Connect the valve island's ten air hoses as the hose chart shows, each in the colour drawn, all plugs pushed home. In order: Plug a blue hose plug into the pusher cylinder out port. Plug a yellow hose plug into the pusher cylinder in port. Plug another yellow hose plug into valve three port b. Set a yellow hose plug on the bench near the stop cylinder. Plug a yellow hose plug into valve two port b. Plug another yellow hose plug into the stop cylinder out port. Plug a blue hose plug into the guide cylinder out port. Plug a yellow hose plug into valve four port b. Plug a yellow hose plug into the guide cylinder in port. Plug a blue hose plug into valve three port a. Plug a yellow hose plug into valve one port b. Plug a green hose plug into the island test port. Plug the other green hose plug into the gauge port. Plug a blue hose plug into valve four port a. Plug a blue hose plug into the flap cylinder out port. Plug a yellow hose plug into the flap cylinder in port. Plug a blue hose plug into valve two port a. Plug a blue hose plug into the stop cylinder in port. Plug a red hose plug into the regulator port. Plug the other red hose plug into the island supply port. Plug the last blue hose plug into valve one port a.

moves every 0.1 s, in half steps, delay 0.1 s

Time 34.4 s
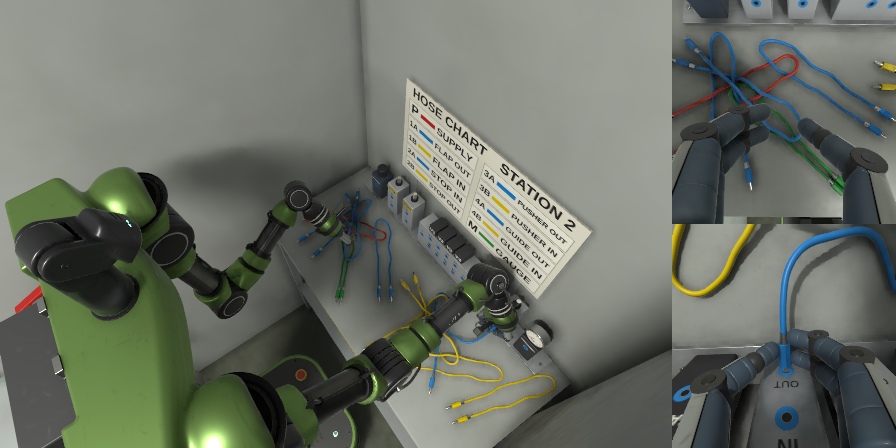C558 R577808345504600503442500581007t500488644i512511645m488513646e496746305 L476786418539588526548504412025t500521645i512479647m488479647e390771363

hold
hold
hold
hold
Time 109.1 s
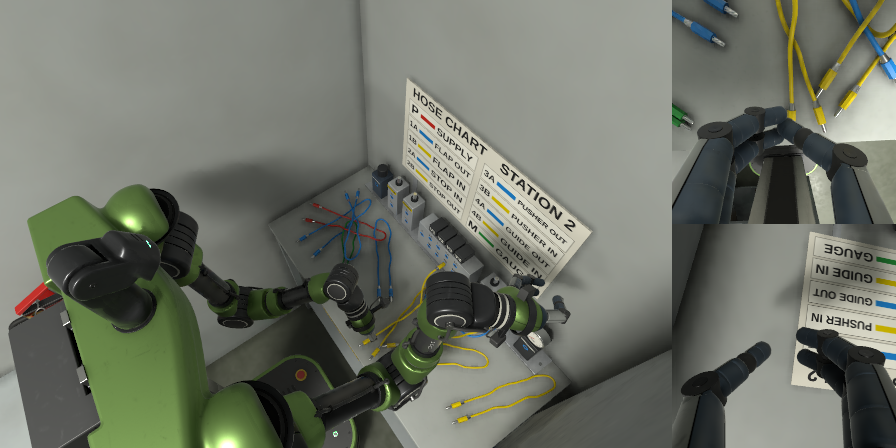C558 R575699327569557545435521573024t500479645i512520647m488520647e505753302 L489799348517598511536504407000t500502641i512494643m488494644e396783359

L491476554522530483500
L487478556522530483500i500500502m500500502
L487480558524528485500t500502501
L487482560525528487500t500495498i500504499m500504499
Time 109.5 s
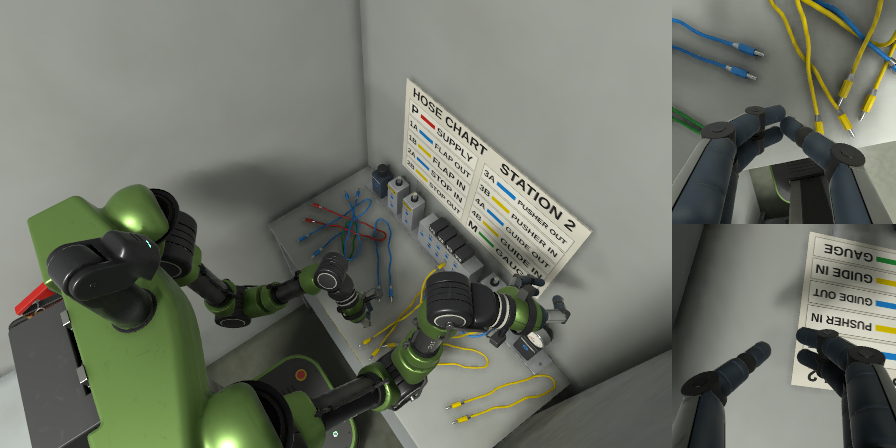C558 R575699327568557545435521573024t500479645i512520647m488520647e505753302 L488795357529594519521513403000t500505645i512493646m488493646e393783359

L487486560527528487500t500489495i500508497m500508497
L488488562527528489500t500487493i500510496m500510496
L486488562527528489500t500488494i500509496m500509496
L485490560529526490500
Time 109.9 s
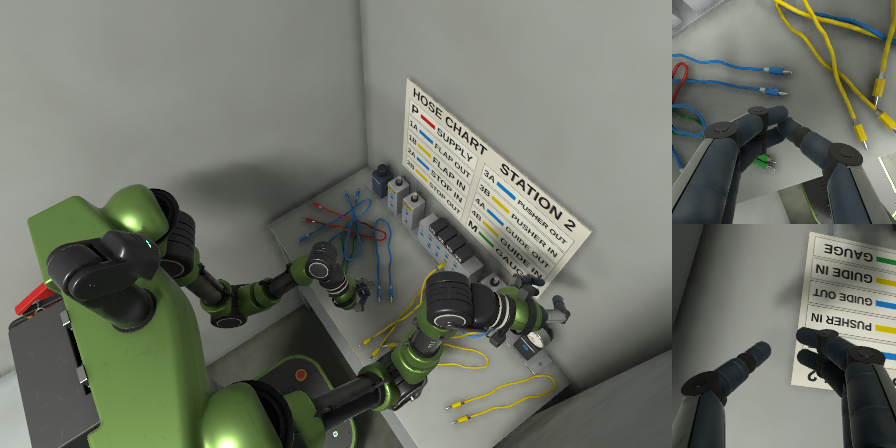C558 R574699327568557545435521573024t500479645i512520647m488520647e505753302 L486792369541587527506527404000t500502644i512495646m488495646e390783359

L485490558529526490500
L485490558531526490500
L487492556531524492500
L491494554531524492500
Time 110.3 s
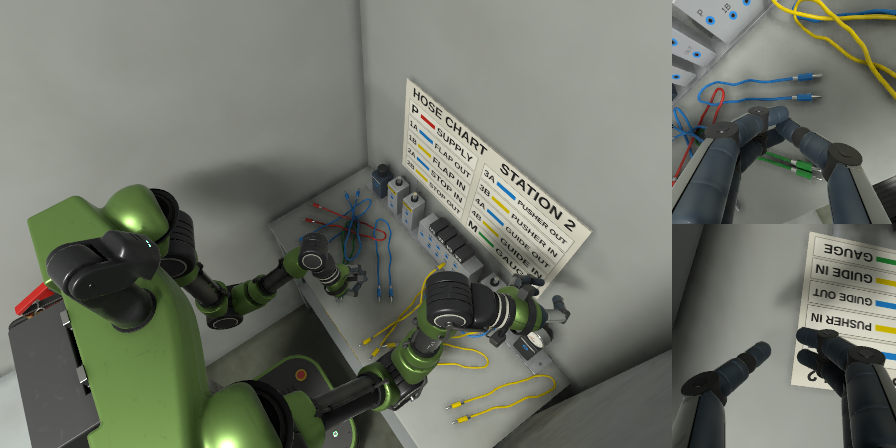C558 R574699327568557545435521573024t500479645i512520647m488520647e505753302 L484790380552579533492543410000t500501644i512496646m488496646e386784358

L493498553532524494500
L495500553532524496500
L497500553532524500500
L501498552532524502500
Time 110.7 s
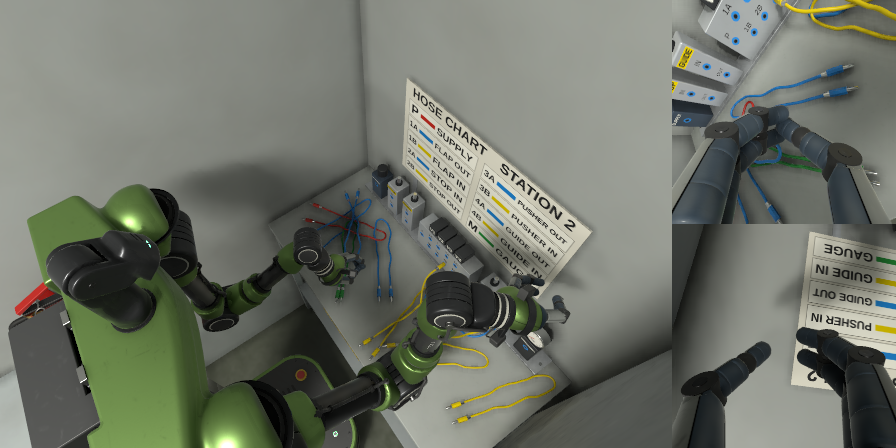C558 R574699327569557545435521573024t500479645i512520647m488520647e505753302 L483789390561569539481560422000t500501644i512496646m488496646e383784357

L501498554533524504500
L503502554533522506500
L503504556531522508500
L505506554532522512500
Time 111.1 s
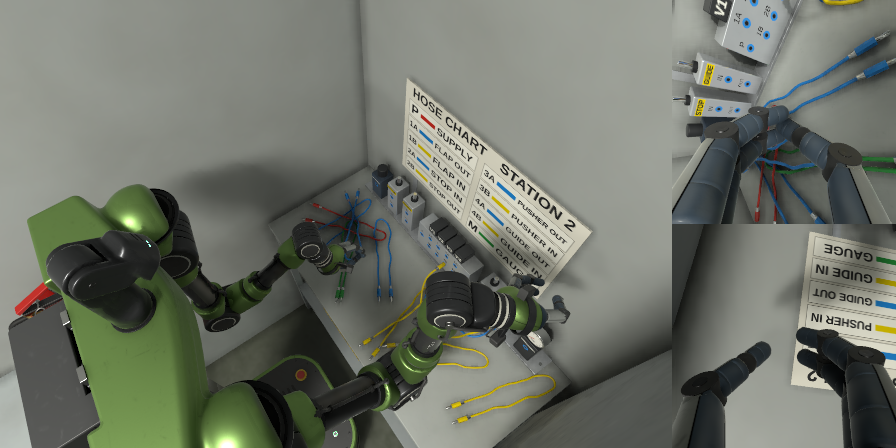C558 R574699327569557545435521573024t500479645i512520647m488520647e505753302 L484789400566562542469574440000t500501644i512496646m488496646e383784358

L503504556530524514500
L503504554528524515500
L503506554526524517500
L504508550524522517500
